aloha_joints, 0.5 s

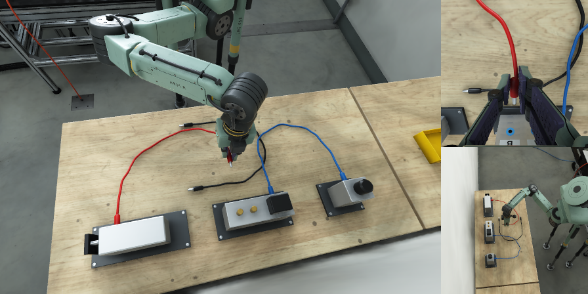R joints 59 106 -76 105 109 -99 51, 690 -34 94, 0 0 -100, 3 100 0, 12. Torso joints 569. Camera 928 -151 675, -40 15 -90, 20 98 7
[1.032, 1.842, -1.327, 1.829, 1.894, -1.731, 0.884, 0.10, 0.569]

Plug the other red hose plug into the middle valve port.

[0.959, 1.835, -1.338, 1.860, 1.891, -1.706, 0.960, 0.00, 0.570]
